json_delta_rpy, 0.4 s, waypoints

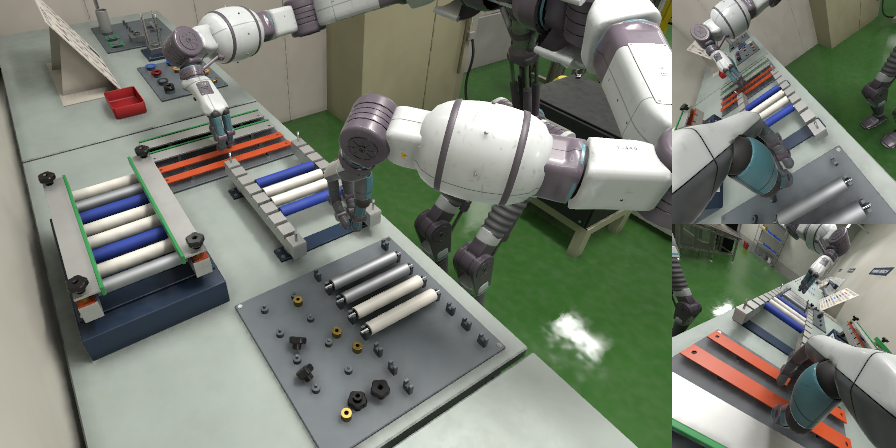R 706 -347 54, 1 4 -100, 0 100 4, 32, tips 22 32 153, 33 84 154, 9 85 154. L 628 192 118, 0 21 -98, 0 98 21, 1, tips 22 -47 153, 33 -69 155, 9 -69 154. Base. Camera 1035 774 723, -40 -64 -66, -85 53 0

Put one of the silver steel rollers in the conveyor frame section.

{"right": {"position": {"x": 0.2, "y": -0.2, "z": -0.4}, "thumb": {"thumb_x": 0.1, "thumb_y": -0.4, "thumb_z": 0.1}, "index": {"index_x": 0.0, "index_y": 0.2, "index_z": 0.0}, "middle": {"middle_x": 0.0, "middle_y": 0.2, "middle_z": 0.1}}, "left": {"position": {"x": -0.2, "y": 39.5, "z": -46.4}, "rotation": {"roll": 4.2, "pitch": 0.0, "yaw": 0.1}, "grip": 0.22, "thumb": {"thumb_x": 0.0, "thumb_y": 12.6, "thumb_z": 0.0}, "index": {"index_x": 0.0, "index_y": -11.1, "index_z": 0.1}, "middle": {"middle_x": 0.0, "middle_y": -11.5, "middle_z": 0.1}}, "base": {"forward": 0.0, "left": -0.2, "turn_left": 0.0}}
